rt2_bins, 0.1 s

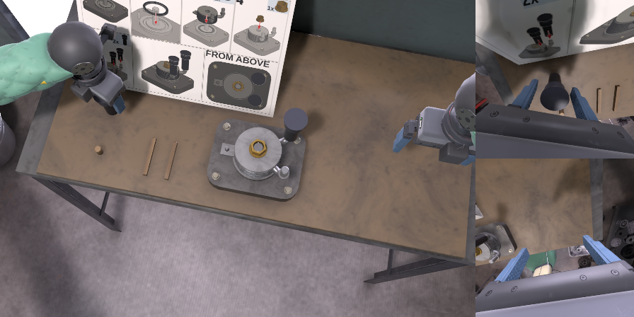R 575 -537 224, 0 0 -100, -22 -98 0, 106. L 748 64 73, 0 0 -100, -59 -80 0, 64. Camera 319 -196 1047, 29 -1 -96, -2 -100 1

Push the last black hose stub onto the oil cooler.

0 128 128 128 128 128 128 10 128 128 128 128 128 130 181
